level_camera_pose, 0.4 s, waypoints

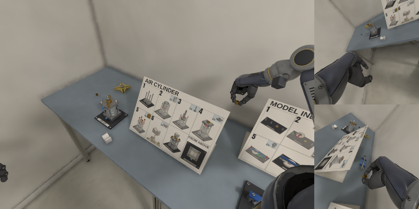R 312 390 452, 0 100 1, -70 -1 71, 1, tips 15 36 124, 16 58 125, 7 45 63, -10 42 56, -22 41 51. L -429 440 161, 0 100 0, -4 0 -100, 12, tips 15 -28 124, 15 -66 125, 7 -44 74, -10 -40 66, -21 -39 60. Base. Head -18 42. Camera 673, 0 67 74, 100 0 0
R578598363500600501430499571001t500500500i500500500m500500500r500500500l500500500 L393610290500600500496500400012t500500500i500500500m500500500r500500500l500500500 B500500500 E500500

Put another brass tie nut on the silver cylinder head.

R569586348500600500432500574001t502513496i502487495r499500500l501499501 L393610290500600501496501400011m500501500l501500499 E501500
